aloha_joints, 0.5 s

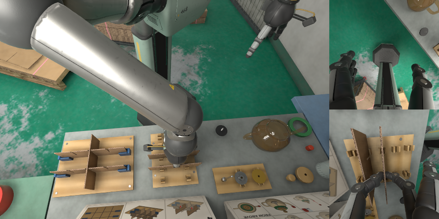R joints -39 127 14 113 -52 21 -5, 434 -404 85, -9 7 -99, -77 63 11, 0, tips 0 -8 144, 23 91 139, 0 7 146, -23 94 136. L joints 129 24 -101 121 -76 33 -83, 405 67 270, 0 0 -100, 0 -100 0, 126, tips 0 76 145, 23 -74 147, 0 -74 147, -23 -74 147. Torso joints 692. Base. Camera 520 -529 673, -35 34 -87, 70 71 -1
[2.245, 0.426, -1.758, 2.108, -1.334, 0.575, -1.449, 1.00, 0.000, 0.076, 0.145, 0.023, -0.074, 0.147, 0.000, -0.074, 0.147, -0.023, -0.074, 0.147, -0.684, 2.218, 0.253, 1.965, -0.911, 0.370, -0.091, 0.00, 0.000, -0.008, 0.144, 0.023, 0.091, 0.139, 0.000, 0.007, 0.146, -0.023, 0.094, 0.136, 0.692, 0.000, 0.000, 0.000]

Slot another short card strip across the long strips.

[2.245, 0.427, -1.758, 2.108, -1.334, 0.575, -1.449, 1.00, 0.000, 0.076, 0.145, 0.023, -0.074, 0.147, 0.000, -0.074, 0.147, -0.023, -0.074, 0.147, -0.657, 2.218, 0.249, 1.971, -0.925, 0.384, -0.093, 0.00, 0.000, 0.006, 0.137, 0.023, 0.081, 0.144, 0.000, -0.014, 0.134, -0.023, 0.080, 0.144, 0.692, 0.000, 0.000, 0.000]
